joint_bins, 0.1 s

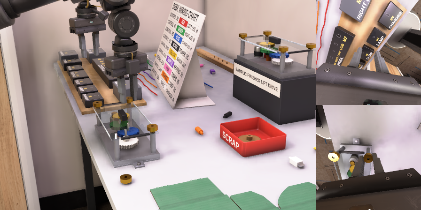R joints 109 16 -112 108 -69 12 73, 489 -120 887, 0 0 -100, 95 30 0, 23. L joints 120 29 -111 125 -70 18 -66, 434 192 953, 0 0 -100, -94 -33 0, 35. Torso joints 654. Base. Camera 251 -1207 1272, 27 90 -35, 95 -30 -3

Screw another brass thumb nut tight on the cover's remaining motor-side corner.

128 128 128 128 128 128 130 38 128 128 128 128 128 128 128 81 128 128 128 128
